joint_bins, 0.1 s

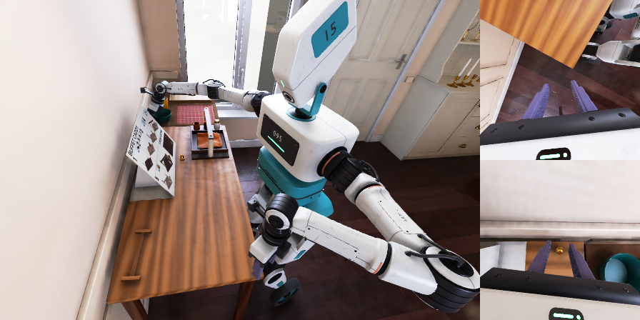R joints 59 73 -62 37 -86 56 -16, 479 -781 83, 43 -19 -88, -42 -91 -1, 45. L joints 116 70 -110 130 -80 88 -12, 340 280 178, 0 0 -100, -94 -33 0, 55. Torso joints 331. Base. Camera 601 499 837, -41 -65 -64, -88 47 9

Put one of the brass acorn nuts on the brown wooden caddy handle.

127 127 128 127 129 127 127 90 128 128 128 128 128 128 128 110 128 128 128 128
